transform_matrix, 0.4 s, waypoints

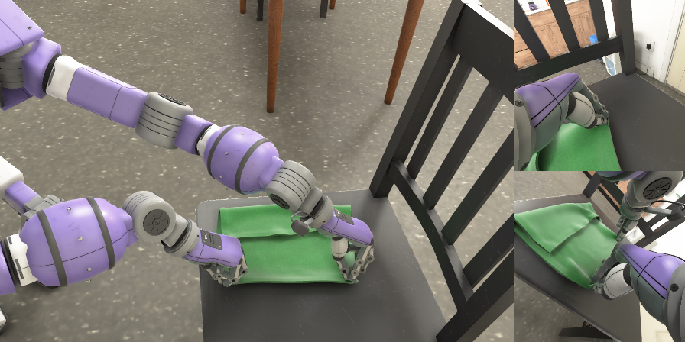R 677 195 491, 13 -8 -99, 68 73 3, 0, tips 16 45 122, 24 59 126, 6 52 122, -10 43 56. L 865 356 489, 30 -19 -93, -74 -66 -10, 0, tips 14 -37 125, 23 -44 124, 6 -52 127, -10 -40 60. Camera 980 -135 1221, -41 58 -70, 80 60 2
right matrix: -0.724 0.678 0.126 0.677 0.674 0.735 -0.077 0.195 -0.145 0.030 -0.989 0.491; gripper: 0.000; thumb: 0.016 0.045 0.122; index: 0.024 0.059 0.126; middle: 0.006 0.052 0.122; ring: -0.010 0.043 0.056
left matrix: 0.599 -0.742 0.300 0.865 -0.724 -0.662 -0.194 0.356 0.343 -0.101 -0.934 0.489; gripper: 0.000; thumb: 0.014 -0.037 0.125; index: 0.023 -0.044 0.124; middle: 0.006 -0.052 0.127; ring: -0.010 -0.040 0.060

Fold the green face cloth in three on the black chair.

right matrix: -0.722 0.676 0.148 0.680 0.669 0.737 -0.097 0.192 -0.175 0.029 -0.984 0.493; thumb: 0.017 0.055 0.118; index: 0.022 0.048 0.122; middle: 0.006 0.049 0.122; ring: -0.010 0.042 0.056
left matrix: 0.591 -0.743 0.314 0.869 -0.725 -0.660 -0.197 0.353 0.353 -0.111 -0.929 0.491; thumb: 0.016 -0.049 0.122; index: 0.022 -0.041 0.123; middle: 0.005 -0.045 0.123; ring: -0.010 -0.042 0.056
